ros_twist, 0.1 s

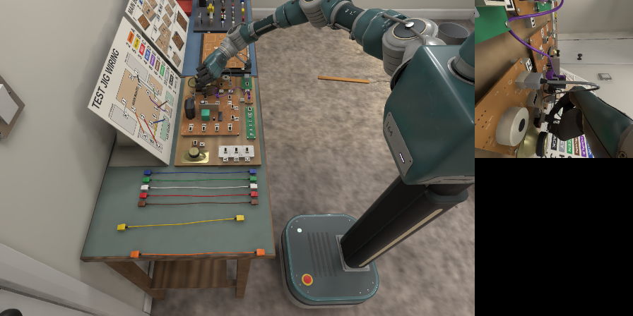R 570 -483 828, 79 5 -61, 7 98 18, 4, tips 10 32 125, 16 58 126, 6 44 66, -10 42 58, -22 41 53. Base. Camera 455 369 1550, -3 -57 -82, -100 3 1

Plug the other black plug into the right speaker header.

twist: {linear: {x: 0.000, y: 0.000, z: 0.000}, angular: {x: 0.00, y: 0.00, z: 0.00}}
gripper: {position: 0.000}
thumb: {thumb_x: 0.000, thumb_y: 0.000, thumb_z: 0.000}
index: {index_x: 0.000, index_y: 0.000, index_z: 0.000}
middle: {middle_x: 0.000, middle_y: 0.000, middle_z: 0.000}
ring: {ring_x: 0.000, ring_y: 0.000, ring_z: 0.000}
little: {little_x: 0.000, little_y: 0.000, little_z: 0.000}
cmd_vel: {linear: {x: 0.000, y: 0.000}, angular: {z: 0.00}}
